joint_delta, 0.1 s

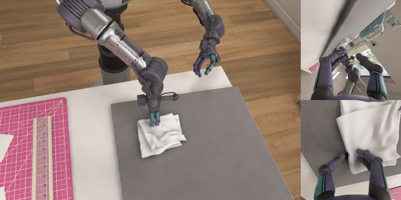R joints 126 36 17 77 -51 -52 59, 409 -337 878, 10 -11 -99, 67 -73 15, 20, tips 0 -16 96, 8 15 97, -8 16 97. L joints 73 1 103 47 132 34 -24, 466 -133 921, 23 -93 -29, 74 -3 67, 18, tips 0 15 96, 8 -14 97, -8 -14 97. Torso joints 274. Camera 583 -679 1510, -28 51 -82, 85 52 3

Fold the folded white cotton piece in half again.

R515499494519497502511507t500497500i500504500m500503500 Lt500500501i500500500m500500500
